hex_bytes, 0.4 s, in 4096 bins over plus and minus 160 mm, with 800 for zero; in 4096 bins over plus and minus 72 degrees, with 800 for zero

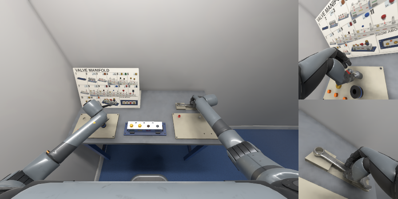R 350 728 521, -6 100 0, 7 0 100, 15, tips 17 32 124, 25 63 125, 6 63 124, -14 43 56. L -331 654 408, 0 100 0, 56 0 -83, 29, tips 17 -24 123, 26 -69 125, 6 -69 124, -13 -40 67. Base. Head 0 52. Camera 752, 0 78 62, 100 0 0

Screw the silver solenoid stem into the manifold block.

7F97FC8658038187F8FFF8008008008008008008008008008008008008037FF96F800800800B3D800800800800800800800800800800800800800800800800800
